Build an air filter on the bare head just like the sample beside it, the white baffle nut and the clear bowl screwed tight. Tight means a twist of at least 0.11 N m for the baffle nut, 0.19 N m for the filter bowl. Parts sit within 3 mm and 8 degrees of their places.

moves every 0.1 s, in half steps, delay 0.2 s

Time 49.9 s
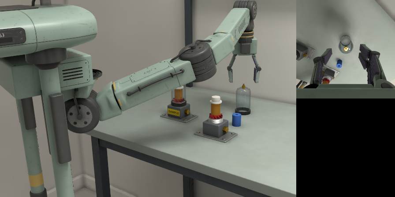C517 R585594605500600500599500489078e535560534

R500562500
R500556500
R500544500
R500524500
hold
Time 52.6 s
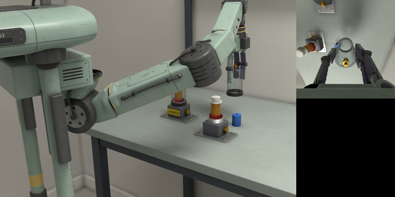C517 R572584585500600501558499582053e534556510

R457456435499402503500e474478444
R454460432498402501500e475490441
R449462425498402501500e470490434
R451480425497416503500e467494431
R456502431497428503500e469504433
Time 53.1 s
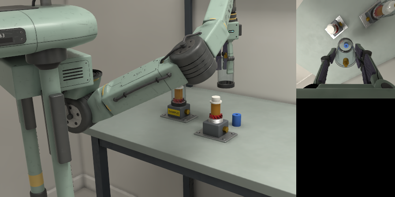C517 R559570566501600501462500593053e525549490

R471524453499448503500e484520448
R485534478499466503500
R495526493498484501500
R499512498500494500500
hold
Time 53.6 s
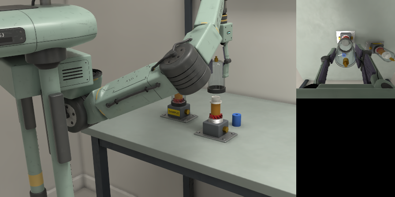C517 R551573554500600500422500563053e521553479

hold
R501504502
R499512503
R498526501
R500540500
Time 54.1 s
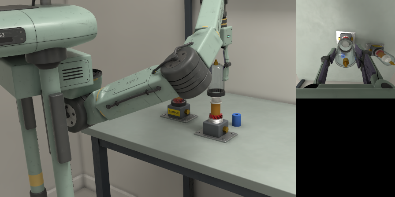C517 R551574554500600500422500562053e521554479

R502550499e489502483
R500556500e484494481
R499558498
R500550500
R500536500
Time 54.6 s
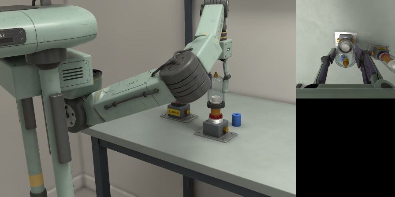C517 R551585554500600500422500562053e520556475

R500522500
R500514500
R500512500
hold
hold
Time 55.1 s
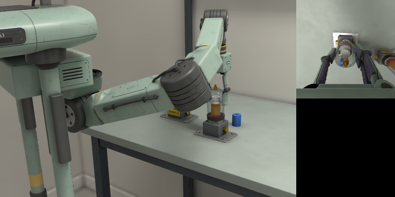C517 R551594554500600500422500562053e521560473

R498502501500546500500
R500502500500592500500e482462498
R500502500500612500500
R501502502500614500500
R501502502500614500500e483470500
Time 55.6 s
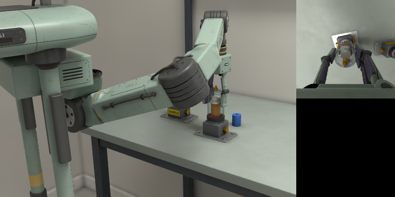C517 R551595554500600500455500589053e518554473

R500502500500612500500e489482500
R500502500502612499500e499500498
R500502500502612499500e499500498
R500502500502614499500e502504499
R500502500502616499500e502506499
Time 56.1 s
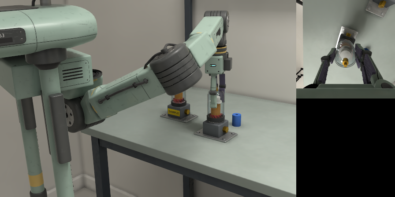C517 R551595554500600500554500584053e515550473

R500502500501614497500e499502498
R500502500501614497500e501506497
R500502500501614497500e495494498
R500502500501614497500e497498497
R499502498501614497500e497498497
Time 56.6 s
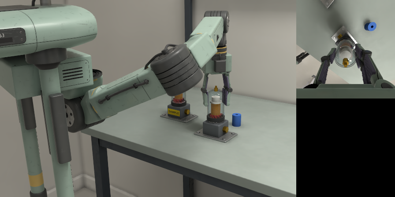C517 R551595554499600500600501505053e516550473

R499502498499614498500e499502498
R499502498499614498500e502504499
R499502498499612498500e500500500
R499502498499614498500e502502499
R499502498500614500500e501500502
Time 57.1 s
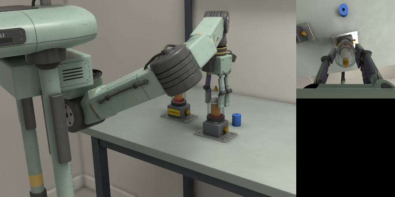C517 R551595554500600501545501411053e515550472

R499502498500614500500e501500502
R498502501500614500500e503504501
R498502501500612500500e500500500
R498502501500614500500e502504499
R498502501500614500500e496494500
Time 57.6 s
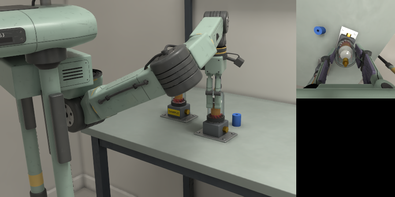C517 R551595554500600500455500411053e515550472

R498502501500604500512
R498502501502564499500
hold
R501500497500496500500
R502498499500480500500
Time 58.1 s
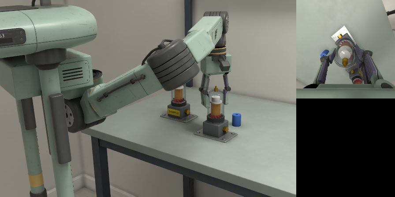C517 R551596554500600500402500480058e513547473

R503498501500444500500
R503498501500408500500
R500500500498390501500e528550500
R500502500498386501500
R500502500498388501500
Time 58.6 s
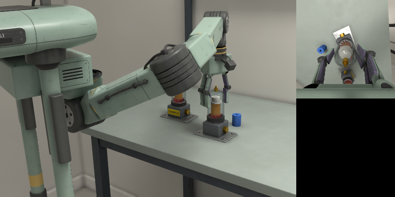C517 R551595554500600500422500437065e517554473

R500500500500388500500e507512502
R498500501500386500500e502504499
R498500501498386501500e497494499
R500500500498386501500e496490501
R500500500500388500500e497498499
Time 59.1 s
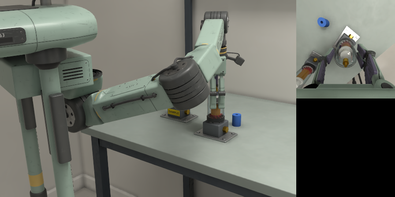C517 R551595554500600500515500401065e520559473

R500500500500388500500e499502498
R500500500500386500500e502506499
R500500500498386501500e500498500
R500500500498388501500e502502499
R500500500500386500500e497494499
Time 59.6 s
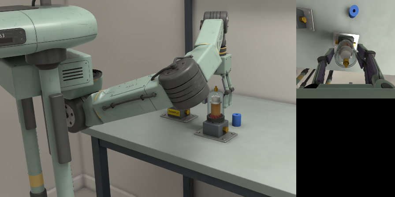C517 R551595554500600500589500454065e520559473

R499500498500386500500e499504498
R499500498498388501500e497498499
R500500500498386501500e503504501
R500500500498386501500e500498500
R500500500500388500500e500500500
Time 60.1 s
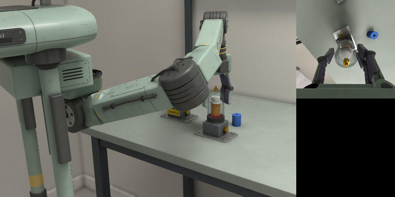C517 R551595554500600500585500553065e520559473

R502500499500388500500e497496499
R500500500498394501482
R500500500498432501500e508512503
R501500502500472500500
hold
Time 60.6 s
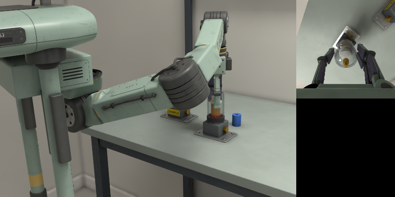C517 R551595554500600500498500600064e520559473

R500500500
hold
hold
R500500500500546500500
R500500500500592500500
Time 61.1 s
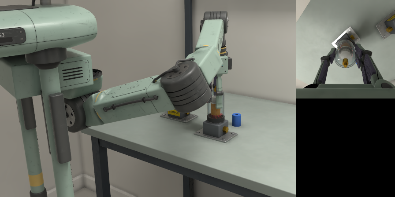C517 R551595554500600500486500599054e521560473

R500500500502612499500e474454495
R500500500502614499500
R500500500502616499500e482470498
R500500500501616497500e488484498
R500500500501614497500e499500498
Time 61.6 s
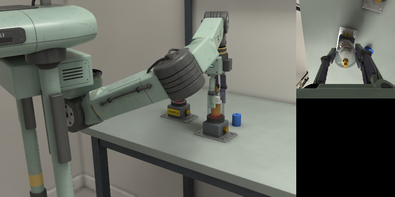C517 R551595554499600500564501577053e516551473

R500500500501612497500e499500498
R500500500501614497500e499502498
R500500500501614497500e502506499
R500500500499612498500e497498499
R498500501499614498500e500500500
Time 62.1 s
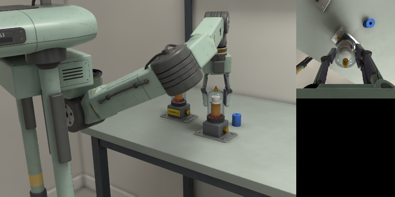C517 R551596554499600500600501492053e515550473

R498500501499614498500e496492500
R498500501499614498500e498496501
R500500500499616498500e498494501
R500500500500616500500e501500502
R500500500500614500500e503502501
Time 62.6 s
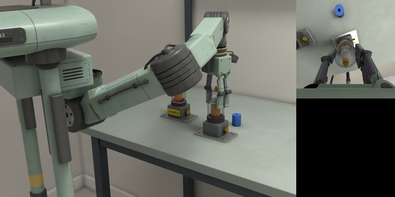C517 R551596554500600501544501410053e515550472

R500500500500612500500e501500502
R500500500500614500500e503504501
R500500500500616500500e500500500
R500500500500612500500e502502499
R500500500502606499511
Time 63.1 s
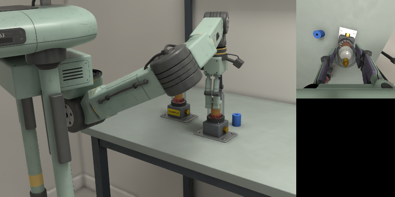C517 R551596554500600500444500417053e515550473

R500500500502568499500
R500500500500524500500
R500500500500496500500
R500500500500480500500
R500500500500444500500e516530498
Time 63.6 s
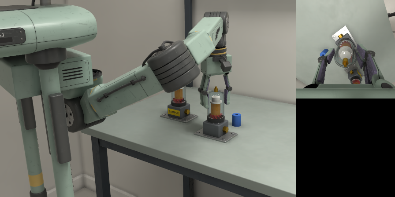C517 R551596554500600500404500474065e514548473

R500500500500408500500
R501500502498390501500
R498500501498388501500
R498500501500386500500e512522502
R500500500500384500500e507514502
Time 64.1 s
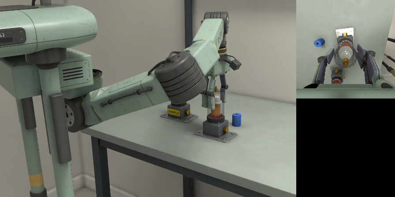C517 R551596554500600500435500424065e518555473

R500500500498386501500e500500500
R500502500498388501500e503504501
R500500500500388500500e497496499
R500500500500386500500e497498499
R499500498500386500500e496494500
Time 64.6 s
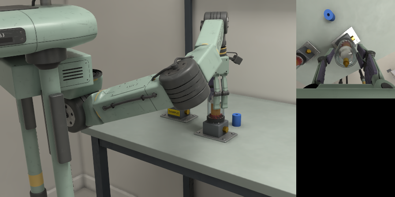C517 R551596554500600500533500406065e520559473

R500500500500388500500e500500500
R500500500498386501500e500498500
R500500500498384501500e504506500
R500500500500386500500e500502500
R500500500500386500500e495494498
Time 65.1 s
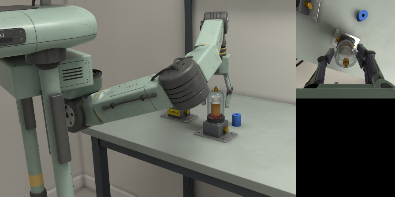C517 R551596554500600500598500481065e520559473

R499500498498386501500e497496499
R500500500498388501500e500498500
R500500500500388500500e503504501
R500500500500386500500e500500500
R500500500498384501500e503504501
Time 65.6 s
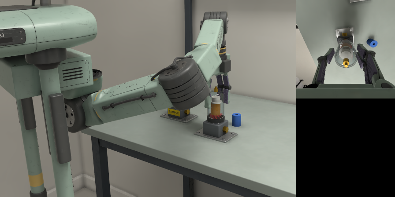C517 R551596554500600500566500575065e520558473

R502500499498392501482e503504501
R500500500500430500500
R500500500500470500500
R500500500
hold
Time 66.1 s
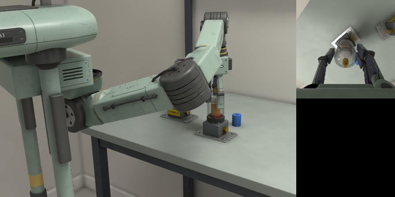C517 R551596554500600500480500598060e520560473

hold
hold
hold
R500500500500546500500e488476498
R500500500500594500500
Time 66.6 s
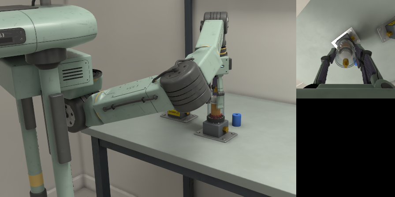C517 R551596554500600500477500597053e520560473

R500500500500614500500
R500500500502614499500
R500500500501616497500e487478499
R500500500501612497500e494490500
R500500500502614499500e497498499
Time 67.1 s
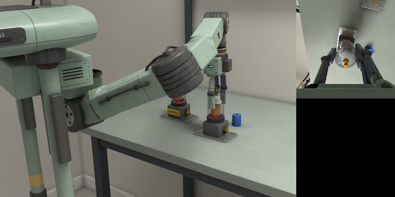C517 R551596554499600500558500582053e516551472

R500500500502616499500e499502498
R500500500501614497500e499500498
R500500500499612498500e501504497
R499500498499614498500e499500498
R499500498499614498500e499502498
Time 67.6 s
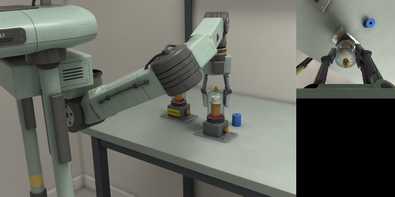C517 R551596554499600500598501481053e516550473

R499500498499616498500e502504499
R499500498499612498500e497496499
R499500498499612498500e496492500
R499500498499616498500e494490502
R497500499500616500500e501502502
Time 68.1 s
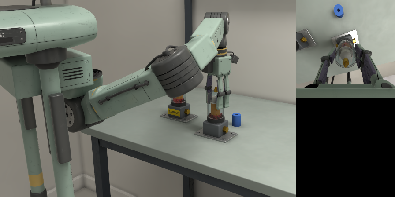C517 R551596554500600501543501410053e516551472

R497500499500612500500e501500502
R498500501500610500500e503500501
R498500501500612500500e504504500
R498500501500614500500e500498500
R498500501500606500512e496492500
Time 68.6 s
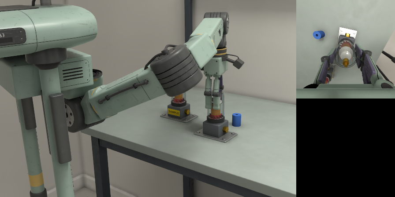C517 R551596554500600500434500425053e516550472

R498500501500566500500
hold
R500500500500496500500
R500500500500480500500
R500500500500444500500e514530497
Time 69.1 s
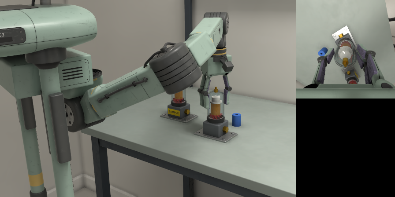C517 R551596554500600500407500464065e515549473

R500500500500406500500
R500500500500388500500
R500500500500388500500
R500500500498388501500e510516503
R501502502498388501500e503504503
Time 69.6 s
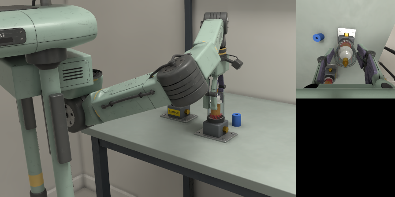C517 R551596554500600500451500413065e519557472

R500500500498386501500e498496501
R500500500500388500500e495492498
R500500500500388500500e499498498
R498500501500388500500e500500500
R500500500498388501500e502504499
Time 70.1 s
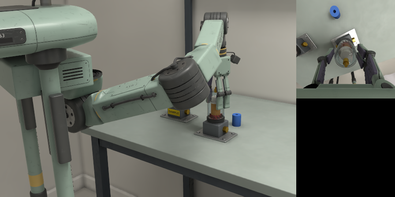C517 R551596554500600500551500414065e520558473

R499500498498390501500e500500500
R500500500500388500500e500502500
R500500500500386500500e499502498
R500500500498386501500e499500498
R500500500498386501500e496490500
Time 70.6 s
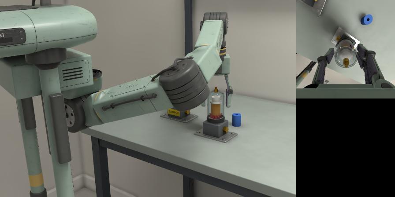C517 R551596554500600500599500510065e520559473

R500500500498388501500e500500500
R502500499500388500500e499500498
R500500500501386502500e504508500
R499500498498386501500e497496499
R500500500498388501500e503504501
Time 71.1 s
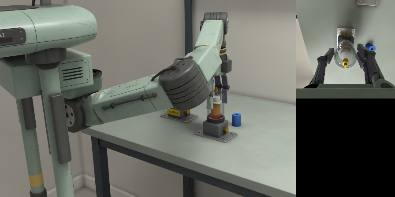C517 R551596554500600500550500587065e520559473

R500500500500394500482e498496501
R501500502500428500500e496490500
R500500500500470500500
R500500500500494500500
hold
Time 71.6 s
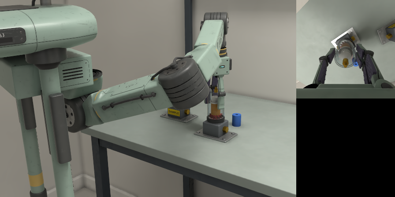C517 R551596554500600500470500595056e519558473

hold
hold
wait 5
R500502500500544500500
R500502500500590500500
R500502500500608500500e476454499
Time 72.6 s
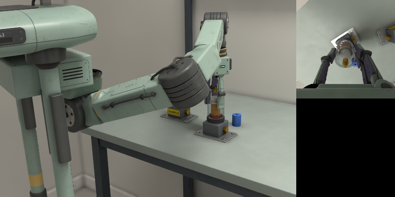C517 R551596554500600500472500596053e519557472

R500502500500608500500e482470498
R500502500500608500500e491486499
R500502500501610497500e497498499
R500502500501608497500e497498497
R500502500502608499500e503508497
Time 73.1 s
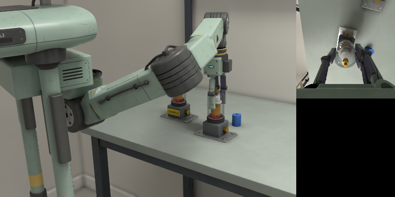C517 R551596554499600500565500576053e515550473

R499502498502608499500e501506497
R499502498502610499500e501506497
R499502498501610497500e497498497
R500502500499608498500e499500498
R500502500499610498500e502504499
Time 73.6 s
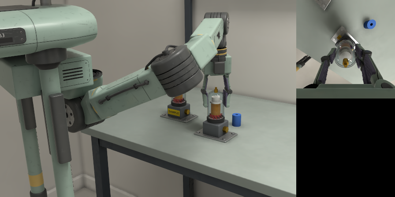C517 R551596554499600500600501497053e516551473

R500502500499610498500e499500498
R500502500499608498500e497498499
R498502501499608498500e495494498
R498502501499608498500e502504499
R500502500499610498500e497496499
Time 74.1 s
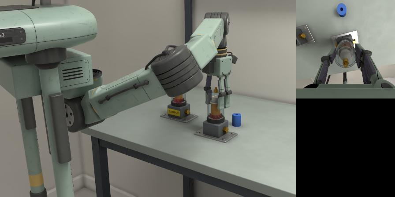C517 R551596554499600500551501414053e516551473

R500502500500610500500e500500500
R500502500500610500500e500500500
R500502500500610500500e505506502
R500502500500604500500e504506500
R500502500500580500500e506512500
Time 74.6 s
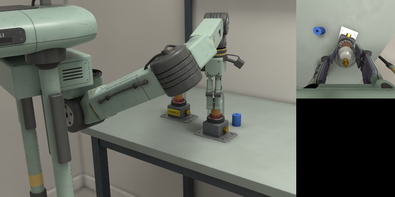C517 R551596554500600500455500411053e515550472

R500502500500552500500
R500502500500528500500
hold
hold
R500502500500500500512
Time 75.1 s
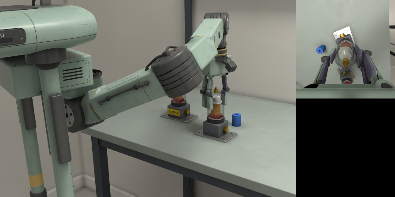C517 R551596554500600500412500453053e516551473

hold
hold
hold
hold
hold
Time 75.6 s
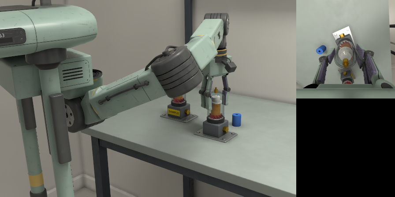C517 R551597554500600500411500454064e516551472

R501496502500500500510
R501478502
R500456500
R497430499e494476511
R497412499e494470517
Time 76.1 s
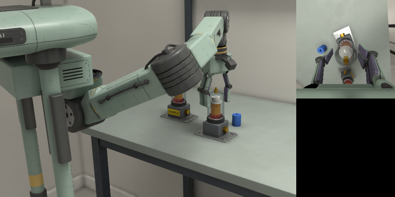C517 R551592554500600500411500454075e515549473

R489408494e497480514
R480416486e500492506
R476440483e495494498
R477464485e489492494
R486482491e491494495
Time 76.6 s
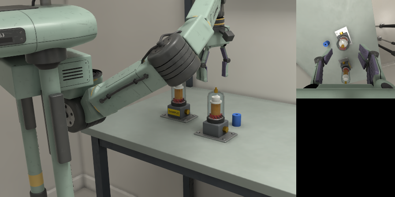C517 R548572552500600500411500454075e514545476

hold
hold
hold
hold
hold
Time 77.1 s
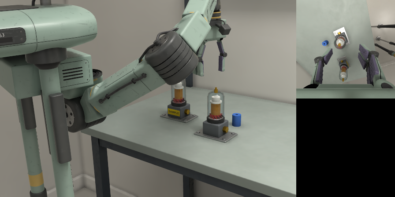C517 R546568551500600500411500454075e513544475

hold
hold
hold
hold
hold
